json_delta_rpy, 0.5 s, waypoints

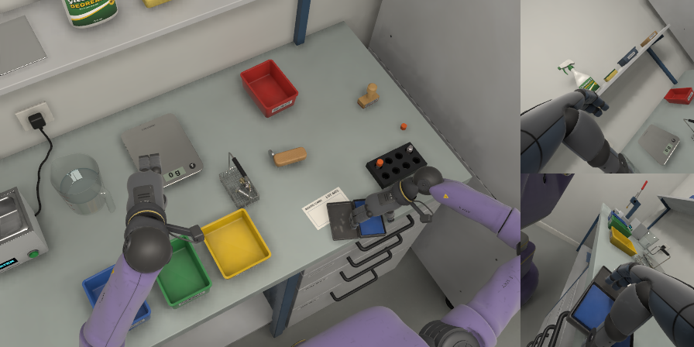R 454 -359 31, 1 6 -100, 38 92 6, 83, tips 16 -12 104, 26 92 107, 7 92 107. L 582 149 459, 43 -13 -89, -85 26 -45, 83, tips 16 11 104, 26 -92 107, 7 -92 107. Camera 78 245 1393, 41 -26 -87, -49 -87 4

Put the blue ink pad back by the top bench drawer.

{"right": {"position": {"x": -0.1, "y": -0.5, "z": -16.7}, "thumb": {"thumb_x": 0.1, "thumb_y": 0.0, "thumb_z": 0.0}, "index": {"index_x": 0.0, "index_y": 0.2, "index_z": -0.2}, "middle": {"middle_x": 0.0, "middle_y": 0.3, "middle_z": 0.1}}, "left": {"thumb": {"thumb_x": 0.1, "thumb_y": 0.2, "thumb_z": 0.4}, "index": {"index_x": 0.0, "index_y": -0.2, "index_z": 0.0}, "middle": {"middle_x": 0.0, "middle_y": -0.2, "middle_z": -0.1}}}
